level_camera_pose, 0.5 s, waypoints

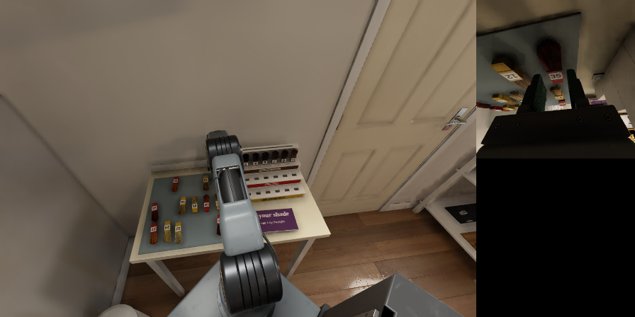R -97 742 629, 5 93 -36, 99 0 14, 36. Base. Head -48 44. Camera 783, 0 70 72, 100 0 0
R476685407505593464599500514036 B500500500 E500500

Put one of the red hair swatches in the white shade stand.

R476690407505593464599500513014 B501500499
